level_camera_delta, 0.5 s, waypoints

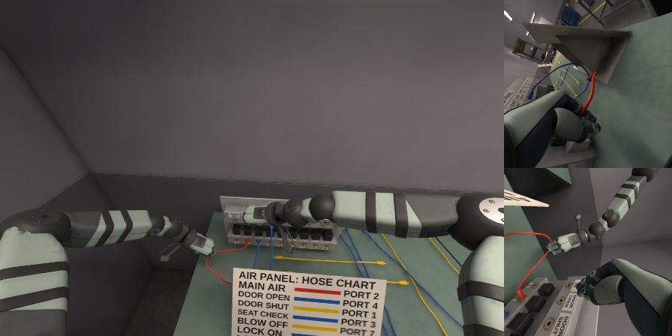R -1 479 361, -10 88 47, -98 -16 9, 0, tips 12 37 104, 20 42 105, 6 43 105, -8 36 47. L -172 660 342, 4 98 19, -97 0 23, 0, tips 12 -31 104, 14 -46 105, 5 -36 62, -8 -34 56. Base. Camera 1598, 0 58 82, 100 0 0

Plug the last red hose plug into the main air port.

R499500500t501509497i499495498m500496498r500500500 L498500500500500500500t500500500i500504499m501500502r500500499 B500500500
